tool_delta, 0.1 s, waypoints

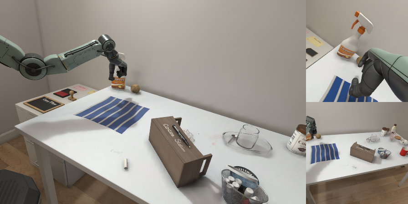R -185 377 1031, 0 100 0, 43 0 91, 27, tips 22 24 129, 22 89 130, 8 52 90, -13 48 80. Camera 510, 5 44 90, 99 -12 0

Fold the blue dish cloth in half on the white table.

R500500526500499501501t501499500i500500500m501500500r500500501
